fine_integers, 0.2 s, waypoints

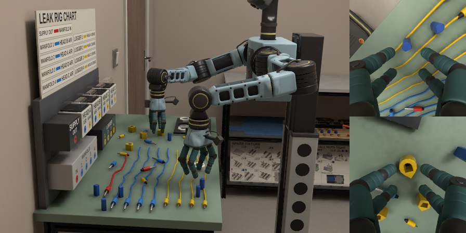R 495 51 33, 0 0 -100, -29 96 0, 33, tips 19 -24 131, 19 26 131, -19 26 131, -19 -25 131. L 316 565 57, 0 0 -100, 68 73 0, 36, tips 19 26 131, 19 -26 131, -19 -26 131, -19 26 131. Base. Camera 307 1785 542, 6 -97 -25, -100 -7 2
49530,5062,3293,-4525,31058,-30,3316,1857,-2364,13149,1857,2572,13123,-1857,2588,13124,-1857,-2508,13095,31593,56478,5701,-11509,-29219,-41,3579,1877,2608,13093,1857,-2590,13109,-1857,-2559,13120,-1857,2563,13119,0,0,0

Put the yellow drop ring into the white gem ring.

49536,5061,2844,-4597,31053,-32,1587,1858,-1764,13149,1857,1472,13123,-1857,1488,13124,-1857,-1408,13095,31591,56488,5695,-11509,-29218,-38,3545,1881,2598,13093,1857,-2559,13103,-1857,-2522,13102,-1857,2557,13041,-8,-8,-2
